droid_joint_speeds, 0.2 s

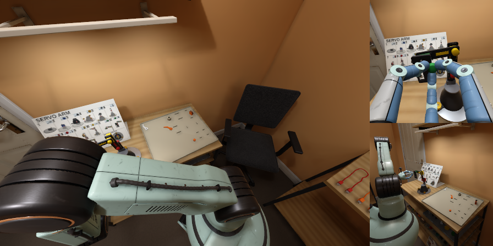R joints -51 45 117 -106 93 -68, 473 234 1049, 91 -41 3, -32 -74 -59, 13, tips 0 -13 146, 13 8 146, -13 9 146. Torso joints 302. Base. Head -48 48. Camera 23 152 1553, 45 -50 -74, -74 -67 0

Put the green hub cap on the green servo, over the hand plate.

[0.07, 0.12, -0.35, -0.07, -0.09, -0.21, 1.00, 0.000, 0.000, 0.000, 0.000, 0.000, 0.000, 0.000, 0.000, 0.000, 0.000, 0.000, 0.000, 0.00, 0.00, 0.00]
